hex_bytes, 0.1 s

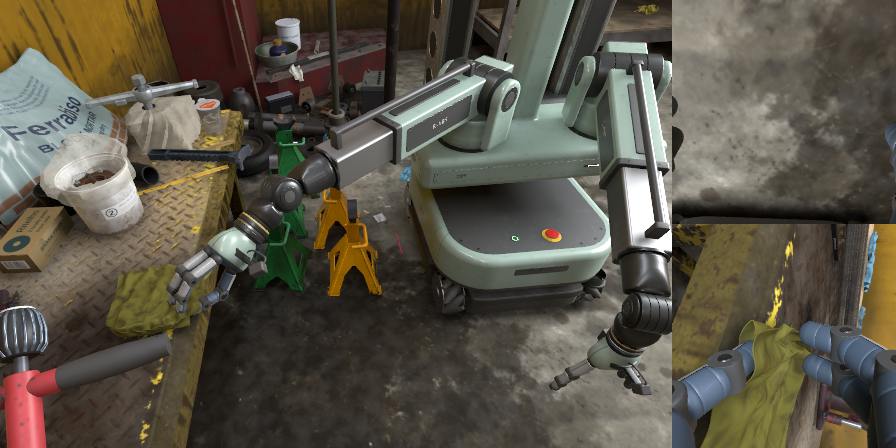R -269 539 398, -63 41 -66, -28 -91 -30, 23, tips 0 -22 145, 12 18 147, -12 19 147. L 499 828 389, 0 100 0, -100 0 -8, 126, tips 0 75 145, 12 -74 147, -12 -74 147. Camera 1024, -3 68 73, 100 4 0

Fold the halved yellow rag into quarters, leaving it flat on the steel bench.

8017EF802800800800E1480080F8068007E98008007EE800800800800800800800000800800800800800800800800800
